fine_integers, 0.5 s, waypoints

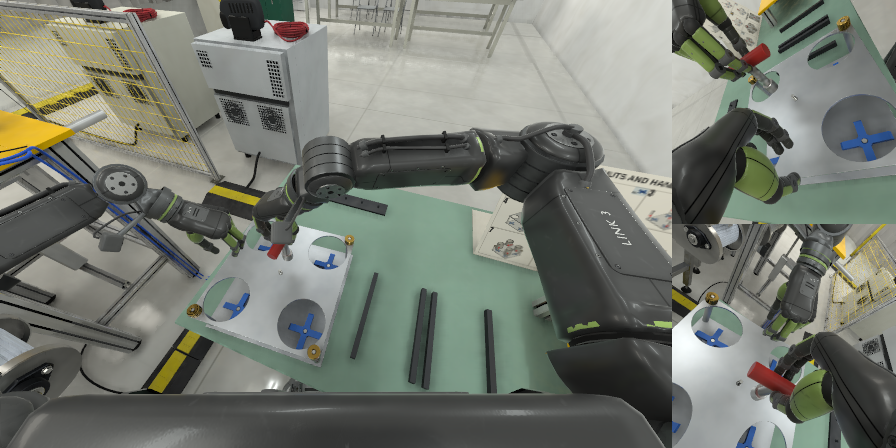R 364 114 209, 0 -1 -100, 37 93 -1, 17, tips 15 31 124, 23 63 125, 7 64 124, -10 43 56, -22 42 51. L 380 265 136, 1 0 -100, -3 100 -1, 31, tips 15 -24 124, 24 -70 126, 6 -70 125, -9 -40 65, -21 -39 59. Base. Head 0 52. Camera 98 2 593, 62 0 -79, 0 -100 0
36360,11366,20908,5846,30862,-111,1684,1477,3130,12382,2341,6274,12505,681,6353,12442,-1005,4321,5571,-2200,4175,5067,37987,26489,13623,-530,31283,-78,3086,1489,-2383,12406,2418,-6954,12551,647,-6982,12530,-941,-3986,6547,-2144,-3920,5914,0,0,0,-9,9023

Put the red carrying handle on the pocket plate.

33921,13751,20965,5838,30876,-92,154,1681,4928,11783,2274,5390,12219,627,5568,12148,-1020,4346,5563,-2162,4176,5058,37553,26179,13253,426,31295,-104,3102,1474,-2389,12406,2431,-6991,12551,650,-6988,12526,-942,-3993,6484,-2129,-3930,5916,-11,-4,0,-8,9020
